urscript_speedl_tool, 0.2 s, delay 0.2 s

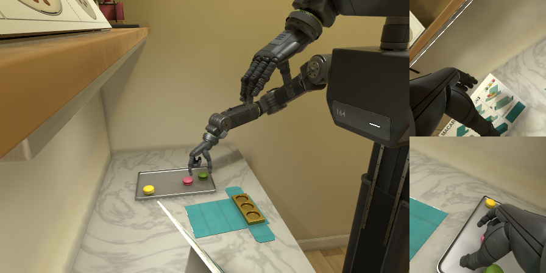R -25 514 929, 8 92 -38, -98 1 -19, 40, tips 13 4 105, 13 75 105, 5 36 62, -8 34 56, -18 33 50. L 118 127 524, 0 100 0, 94 0 33, 81, tips 13 10 103, 18 -89 104, 3 -90 105, -11 -90 102, -24 -88 86. Base. Camera 1408, -1 37 93, 100 2 0

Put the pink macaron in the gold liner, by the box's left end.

speedl(in_tool([-0.055, 0.044, -0.022, -0.03, -0.06, 0.02]), a=5) # right
rq_move(125) # right
set_thumb([0.000, 0.000, 0.000]) # right
set_index([0.000, 0.000, 0.000]) # right
set_middle([0.000, 0.000, 0.000]) # right
set_ring([0.000, 0.000, 0.000]) # right
set_little([0.000, 0.000, 0.000]) # right
speedl(in_tool([0.002, 0.000, 0.000, 0.00, 0.00, 0.00]), a=5) # left
rq_move(0) # left
set_thumb([0.000, 0.000, 0.000]) # left
set_index([0.000, 0.000, 0.000]) # left
set_middle([0.000, 0.000, 0.000]) # left
set_ring([0.000, 0.000, 0.000]) # left
set_little([0.000, 0.000, 0.000]) # left
set_base([0.000, 0.000, 0.00])
